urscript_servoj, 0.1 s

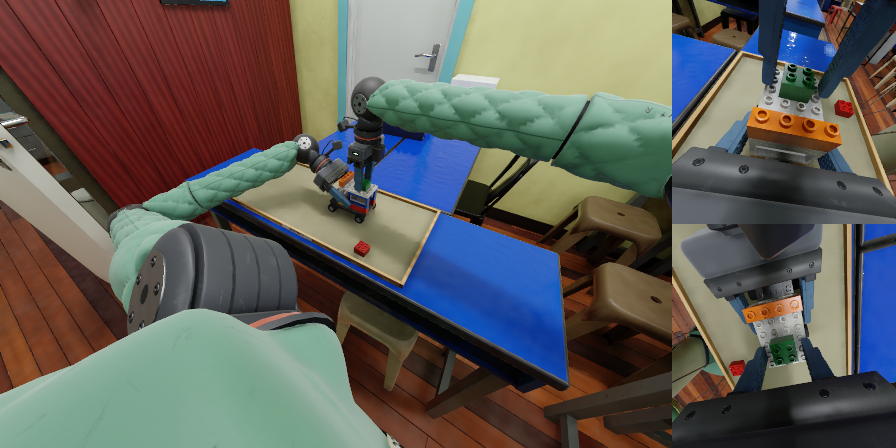R joints 101 -20 -90 84 101 -88 -8, 482 477 873, 0 0 -100, 93 36 0, 48. L joints 136 120 -129 126 124 -71 120, 472 502 812, 31 -81 -50, -93 -36 1, 76. Torso joints 453. Camera 105 77 1218, 42 60 -68, 82 -58 0
servoj([1.7701, -0.3476, -1.5662, 1.4603, 1.7582, -1.5273, -0.1365]) # right
rq_move(144) # right
servoj([2.3740, 2.0870, -2.2567, 2.1919, 2.1729, -1.2333, 2.0958]) # left
rq_move(80) # left
set_torso([0.453])

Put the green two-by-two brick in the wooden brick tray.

rq_move(159) # right
servoj([2.3737, 2.0874, -2.2559, 2.1915, 2.1737, -1.2344, 2.0959]) # left
rq_move(88) # left
